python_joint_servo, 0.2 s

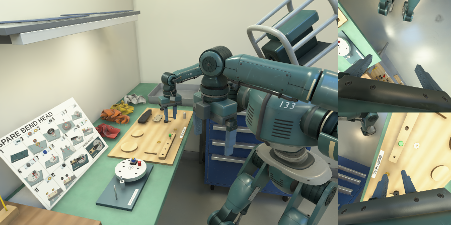R joints 80 121 -82 126 -86 87 -75, 212 -496 112, 1 1 -100, 99 -17 1, 34. L joints 128 20 -97 88 -55 97 -112, 414 46 327, 0 0 -100, 0 100 0, 110. Torso joints 332. Base. Camera 779 442 662, -46 -78 -43, -85 53 -4
right.servo_j([1.402, 2.110, -1.423, 2.198, -1.494, 1.515, -1.308])
right.gripper.move(0.034)
left.servo_j([2.227, 0.345, -1.700, 1.534, -0.958, 1.694, -1.954])
left.gripper.move(0.110)
torso.move(0.332)
base.move(0.000, 0.000, 0.000)

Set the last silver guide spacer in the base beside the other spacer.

right.servo_j([1.404, 2.262, -1.470, 2.168, -1.493, 1.486, -1.536])
left.servo_j([2.227, 0.345, -1.700, 1.533, -0.958, 1.695, -1.954])
